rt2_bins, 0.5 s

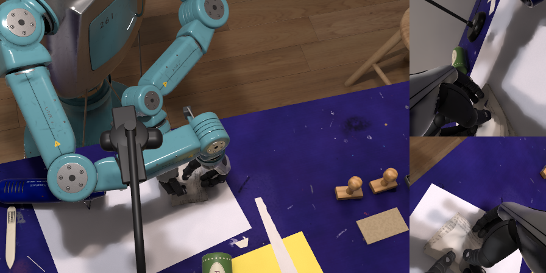R 479 -179 779, -39 -36 -85, 67 53 -52, 37, tips 15 22 124, 21 74 126, 4 72 126. L 445 -212 783, 31 19 -93, -67 74 -7, 26, tips 15 -27 125, 21 -67 126, 4 -67 125. Camera 720 -727 2065, -19 45 -88, 87 50 7

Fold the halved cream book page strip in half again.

0 128 128 128 128 128 128 150 128 128 128 128 127 127 128 128 128 127 128 116 129 129 132 63 128 143 128 128 115 128 128 114 128
